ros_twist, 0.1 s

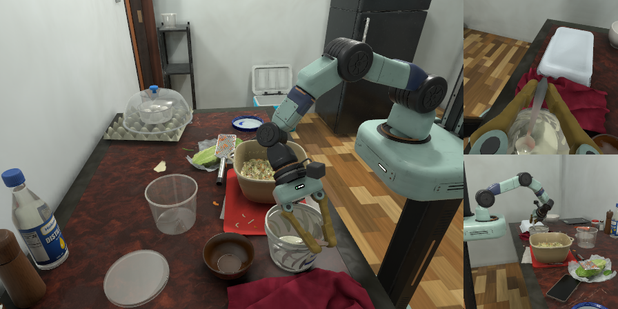R 341 238 876, -28 75 -60, 96 18 -22, 12. Camera 534 583 1281, -8 -85 -51, -100 10 -1

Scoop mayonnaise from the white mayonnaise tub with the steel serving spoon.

twist: {linear: {x: 0.000, y: 0.000, z: 0.000}, angular: {x: 0.00, y: 0.00, z: 0.00}}
gripper: {position: 0.000}
